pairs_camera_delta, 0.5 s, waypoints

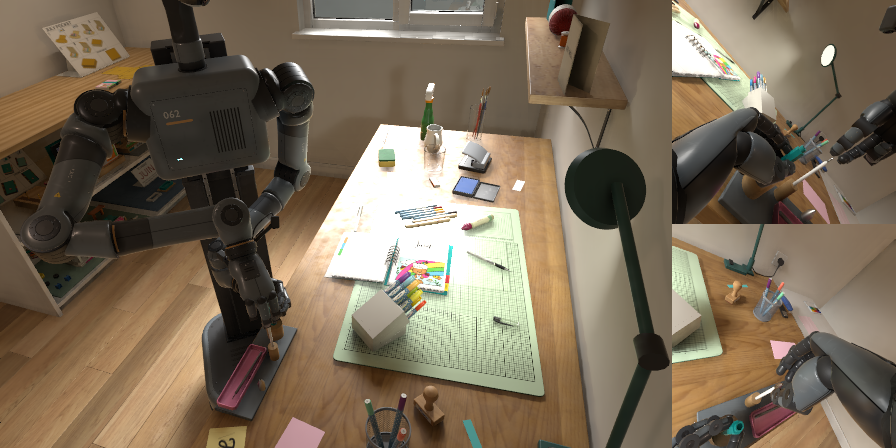R -147 190 947, 5 81 59, 41 52 -75, 20, tips 17 29 124, 25 65 125, 6 65 125, -13 40 66. L -152 206 1048, 21 57 -79, -98 17 -14, 7, tips 17 -34 123, 25 -58 124, 6 -58 124, -14 -43 56. Base. Camera 863, -5 -80 -59

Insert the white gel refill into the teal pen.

R: position x=+1 y=+22 z=+15 rotation rx=-0.1 ry=+0.0 rz=-0.1 grip=-7 thumb thumb_x=+0 thumb_y=+3 thumb_z=-1 index index_x=+0 index_y=-3 index_z=+0 middle middle_x=+0 middle_y=-3 middle_z=-1 ring ring_x=+0 ring_y=+0 ring_z=-1 | L: position x=+0 y=+0 z=+0 rotation rx=+0.0 ry=-0.1 rz=+0.1 grip=-7 thumb thumb_x=+4 thumb_y=-25 thumb_z=-10 index index_x=-1 index_y=+10 index_z=-4 middle middle_x=+0 middle_y=+17 middle_z=-9 ring ring_x=+0 ring_y=+0 ring_z=+0 | base forward=+0 left=+0 turn_left=+0.0
